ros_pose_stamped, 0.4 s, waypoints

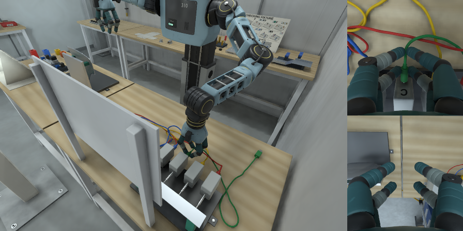R 397 -199 1149, 0 0 -100, -8 100 0, 29, tips 19 -23 131, 19 22 131, -19 23 131, -19 -23 131. L 515 410 862, -2 -1 -100, -9 100 -1, 0, tips 19 9 130, 19 -7 129, -19 -13 131, -19 11 131. Base. Camera 872 618 1360, -59 -50 -64, -66 75 2
right_pose: {position: {x: 0.3966, y: -0.1989, z: 1.1489}, orientation: {x: -0.039, y: 0.999, z: 0.000, w: 0.002}}
right_gripper: {position: 0.0290}
right_thumb: {thumb_x: 0.0189, thumb_y: -0.0229, thumb_z: 0.1307}
right_index: {index_x: 0.0186, index_y: 0.0223, index_z: 0.1312}
right_middle: {middle_x: -0.0186, middle_y: 0.0225, middle_z: 0.1309}
right_ring: {ring_x: -0.0186, ring_y: -0.0229, ring_z: 0.1309}
left_pose: {position: {x: 0.5154, y: 0.4101, z: 0.8622}, orientation: {x: 0.043, y: -0.999, z: 0.004, w: 0.008}}
left_gripper: {position: 0.0003}
left_thumb: {thumb_x: 0.0189, thumb_y: 0.0091, thumb_z: 0.1298}
left_index: {index_x: 0.0186, index_y: -0.0074, index_z: 0.1293}
left_middle: {middle_x: -0.0186, middle_y: -0.0125, middle_z: 0.1313}
left_ring: {ring_x: -0.0186, ring_y: 0.0111, ring_z: 0.1314}
base: {forward: 0.0000, left: 0.0000, turn_left: 0.000}

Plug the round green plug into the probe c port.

right_pose: {position: {x: 0.3974, y: -0.1986, z: 1.1486}, orientation: {x: -0.039, y: 0.999, z: 0.000, w: 0.001}}
right_gripper: {position: 0.0294}
right_index: {index_x: 0.0186, index_y: 0.0228, index_z: 0.1307}
right_middle: {middle_x: -0.0186, middle_y: 0.0224, middle_z: 0.1309}
right_ring: {ring_x: -0.0186, ring_y: -0.0230, ring_z: 0.1308}
left_pose: {position: {x: 0.5195, y: 0.4110, z: 0.8617}, orientation: {x: 0.043, y: -0.999, z: 0.003, w: 0.006}}
left_gripper: {position: 0.0000}
left_thumb: {thumb_x: 0.0188, thumb_y: -0.0047, thumb_z: 0.1230}
left_index: {index_x: 0.0186, index_y: 0.0135, index_z: 0.1174}
left_middle: {middle_x: -0.0186, middle_y: 0.0151, middle_z: 0.1163}
left_ring: {ring_x: -0.0186, ring_y: -0.0167, ring_z: 0.1163}
